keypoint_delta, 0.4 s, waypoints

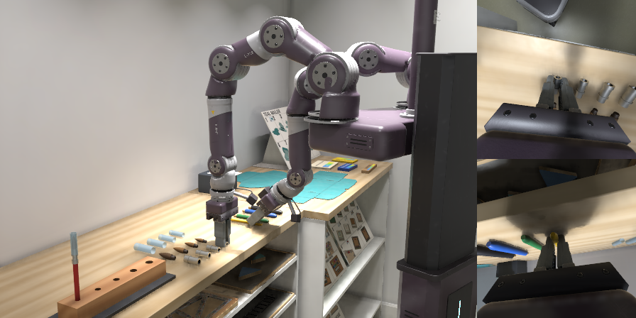R 48 516 1569, -60 72 35, -50 0 -87, 10. L -44 521 1395, 0 100 0, -50 0 -87, 14. Base. Camera 1396, 0 20 98, 100 0 0

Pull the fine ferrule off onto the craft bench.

R500501499505498511494498492 L500500500492500486507500513 B500500500
